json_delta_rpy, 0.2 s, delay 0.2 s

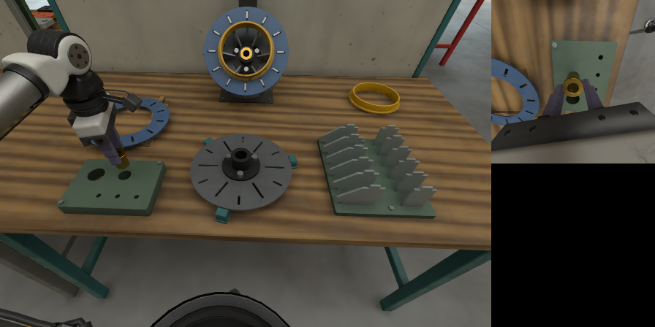R 704 163 112, 0 0 -100, -100 5 0, 36. Base. Camera 247 -20 501, 66 -18 -73, -26 -97 0

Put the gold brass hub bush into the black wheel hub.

{"arm": {"position": {"x": -6.3, "y": -39.9, "z": 8.2}, "rotation": {"roll": -0.1, "pitch": 0.0, "yaw": -0.7}, "grip": 0.24}}
